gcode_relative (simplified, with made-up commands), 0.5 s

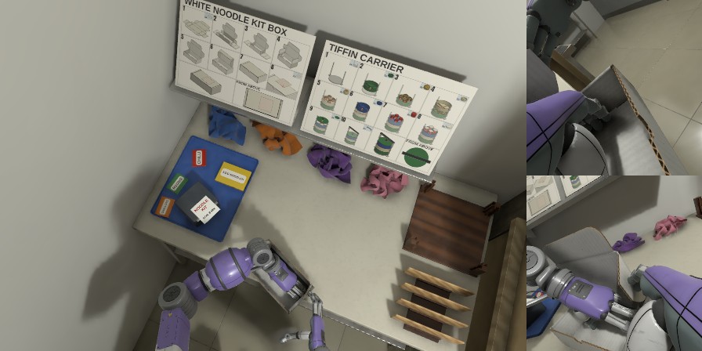R 421 32 916, 3 86 -50, 100 -3 0, 96, tips 15 -37 106, 18 133 104, 4 131 108, -12 131 105. L 510 108 810, 12 -4 -99, 23 97 -2, 96, tips 13 20 118, 21 -114 120, 3 -110 120, -12 -115 116. Base. Camera 276 47 2332, 33 20 -92, 50 -86 -1

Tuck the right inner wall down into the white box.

T1 G91 G1 X-12.1 Y-8.2 Z6.3
T1 M100 (index) 1.1 -1.2 1.5
T2 G91 G1 X0.0 Y0.0 Z0.0 A0.0 B0.0 C0.0 S95.8
